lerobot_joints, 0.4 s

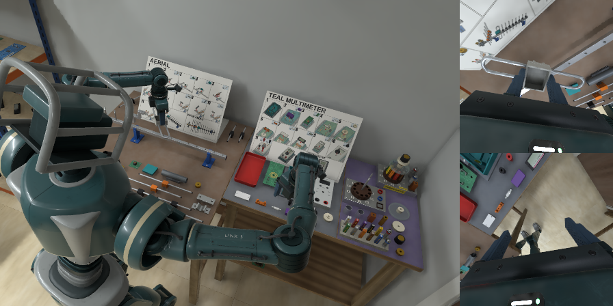R joints 119 68 -123 89 101 -85 40, 459 -440 182, 0 0 -100, -39 -92 0, 110. L joints 92 30 -98 63 95 -84 -5, 592 222 132, 1 0 -100, -62 -79 0, 43. Torso joints 432. Base. Camera -242 -517 1056, 64 30 -71, 52 -85 11
{"right_j1.pos": 119.4, "right_j2.pos": 68.4, "right_j3.pos": -122.6, "right_j4.pos": 89.2, "right_j5.pos": 100.8, "right_j6.pos": -85.4, "right_j7.pos": 40.0, "right_grip.pos": 100, "left_j1.pos": 92.4, "left_j2.pos": 30.0, "left_j3.pos": -98.2, "left_j4.pos": 63.0, "left_j5.pos": 94.8, "left_j6.pos": -84.5, "left_j7.pos": -5.3, "left_grip.pos": 39, "t1.pos": 432.0, "forward.pos": 0.0, "left.pos": 0.0, "turn_left.pos": 0.0}

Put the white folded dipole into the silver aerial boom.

{"right_j1.pos": 119.3, "right_j2.pos": 68.4, "right_j3.pos": -122.6, "right_j4.pos": 89.2, "right_j5.pos": 100.7, "right_j6.pos": -85.4, "right_j7.pos": 40.1, "right_grip.pos": 100, "left_j1.pos": 92.1, "left_j2.pos": 35.2, "left_j3.pos": -97.2, "left_j4.pos": 72.0, "left_j5.pos": 93.4, "left_j6.pos": -84.6, "left_j7.pos": -19.0, "left_grip.pos": 29, "t1.pos": 432.0, "forward.pos": 0.0, "left.pos": 0.0, "turn_left.pos": 0.0}
